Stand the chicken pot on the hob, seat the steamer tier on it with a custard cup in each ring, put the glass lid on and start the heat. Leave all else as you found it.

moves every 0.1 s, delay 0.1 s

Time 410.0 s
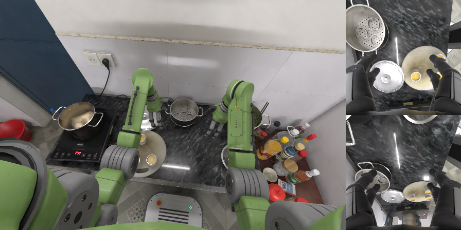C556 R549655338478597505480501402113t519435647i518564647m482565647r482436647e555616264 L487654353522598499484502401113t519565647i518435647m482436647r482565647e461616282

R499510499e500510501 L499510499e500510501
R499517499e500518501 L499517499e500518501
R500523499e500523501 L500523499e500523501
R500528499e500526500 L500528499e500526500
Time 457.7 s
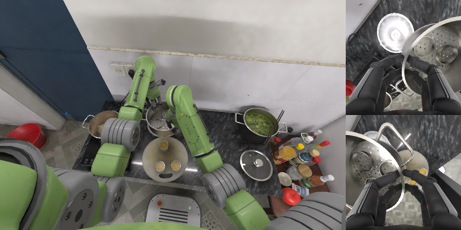C556 R506656334494600506562509422000t518491645i518505646m482506645r482493646e539616264 L476656371505600495565493424000t518509646i518494646m482494646r482509645e462601299

Li499539470m499538471r499459469 B500503500
Li499539471m499538472r499459469 B499510500
B498519500
B498528501
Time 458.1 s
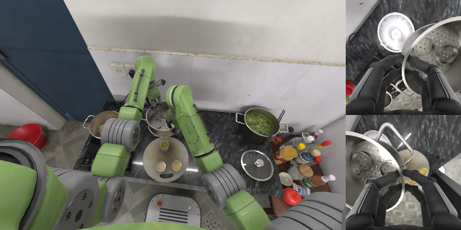C556 R506656334494600506562509422000t518491645i518505646m482506645r482493646e538616264 L476656371505600495565493424000t518509646i518494646m482494646r482509645e461601299

B497536501
B496543501
B496549501
B496554501
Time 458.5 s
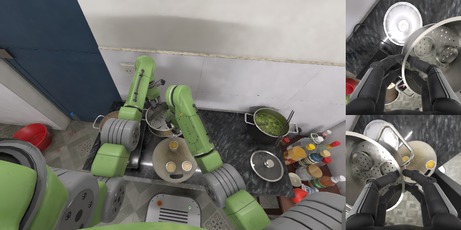C556 R506656334494600506562509422000t518491645i518505646m482506645r482492646e541616264 L476656371505600495565493424000t518509646i518494646m482494646r482509645e464601299

B495558501
B494560501
B494562501
B495561501
